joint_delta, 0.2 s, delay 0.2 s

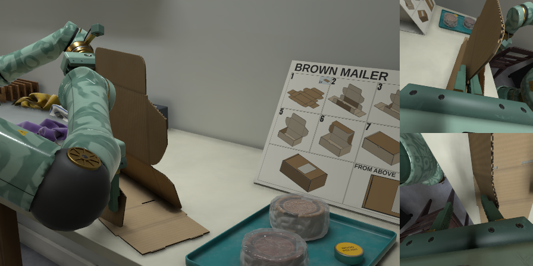R joints 67 32 -69 116 111 -130 22, 423 -121 826, 0 -1 -100, 99 17 -1, 61. L joints 53 45 -28 97 133 -90 -17, 536 172 979, 10 -86 -50, -98 -18 12, 6. Torso joints 255. Base. Camera 220 -890 1196, 46 84 -28, 88 -47 0

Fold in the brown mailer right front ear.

R512457484478493502516501 L503495492497501499510494 B500500500
